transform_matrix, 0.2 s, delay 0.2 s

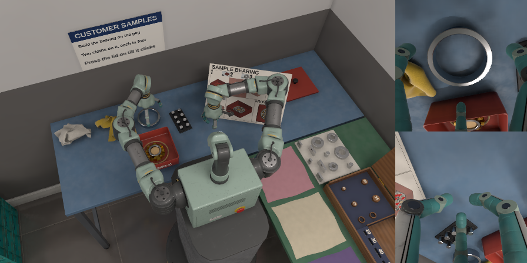R 443 -154 105, 0 0 -100, -36 93 0, 29, tips 0 -23 147, 19 11 147, -20 12 146. L 647 134 68, 0 0 -100, 26 -97 0, 141, tips 0 78 146, 68 -40 147, -68 -39 146. Base. Camera -448 269 1560, 50 -19 -84, -35 -94 1
right matrix: -0.934 -0.356 0.001 0.443 -0.356 0.934 -0.003 -0.154 0.000 -0.003 -1.000 0.105; gripper: 0.029; thumb: 0.000 -0.023 0.147; index: 0.019 0.011 0.147; middle: -0.020 0.012 0.146
left matrix: 0.966 0.260 0.003 0.647 0.260 -0.966 -0.003 0.134 0.002 0.004 -1.000 0.068; gripper: 0.141; thumb: 0.000 0.078 0.146; index: 0.068 -0.040 0.147; middle: -0.068 -0.039 0.146
base: 0.000 0.000 0.000

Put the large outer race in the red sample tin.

right gripper: 0.030; index: 0.019 0.012 0.147; middle: -0.019 0.011 0.146
left matrix: 0.966 0.260 0.003 0.648 0.260 -0.966 -0.005 0.136 0.002 0.006 -1.000 0.057; gripper: 0.140; index: 0.067 -0.039 0.147; middle: -0.067 -0.039 0.147
